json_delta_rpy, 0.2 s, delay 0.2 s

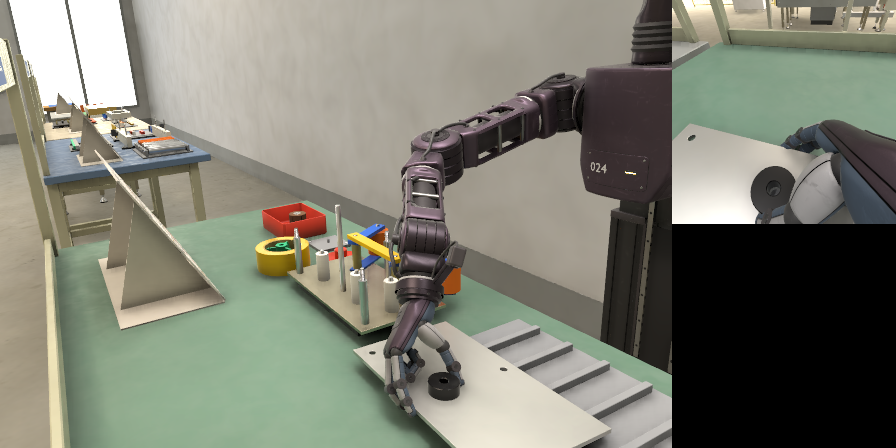R 612 137 32, -16 63 -76, 97 -3 -23, 58, tips 11 7 104, 21 83 105, 4 73 104, -8 34 48, -18 34 43. Base. Camera 968 615 445, -42 -86 -30, -89 46 -7

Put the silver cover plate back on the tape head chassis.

{"arm": {"position": {"x": -0.7, "y": 0.8, "z": 6.7}, "rotation": {"roll": 0.7, "pitch": 0.5, "yaw": -0.2}, "grip": 0.53}}
